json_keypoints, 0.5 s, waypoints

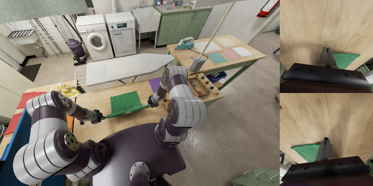R 343 -211 876, 14 25 -96, -99 4 -14, 4. L 347 201 876, 14 -26 -96, 99 4 14, 3. Base. Camera 9 -20 1646, 53 -16 -83, -29 -96 0
{"right": {"points": [325.5, -241.8, 991.0, 354.5, -211.9, 877.9, 330.9, -210.8, 874.6]}, "left": {"points": [329.4, 231.5, 990.7, 358.2, 201.2, 877.6, 335.0, 200.4, 874.4]}, "base": [0.0, 0.0, 0.000]}

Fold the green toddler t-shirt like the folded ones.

{"right": {"points": [285.7, -242.0, 968.4, 301.4, -211.5, 853.0, 281.4, -211.2, 852.1]}, "left": {"points": [289.9, 232.3, 967.5, 305.8, 201.1, 852.2, 283.7, 200.8, 851.3]}, "base": [0.7, -0.2, 0.001]}
